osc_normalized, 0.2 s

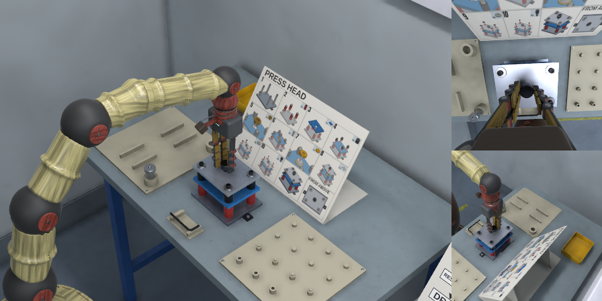R 650 -117 142, -1 0 -100, -21 -98 0, 30. Base. Camera -514 -1050 1470, 59 47 -65, 62 -79 -1

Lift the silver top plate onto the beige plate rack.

[0.001, 0.002, 0.023, 0.000, 0.000, 0.000, 0.99, 0.000, 0.000, 0.000]
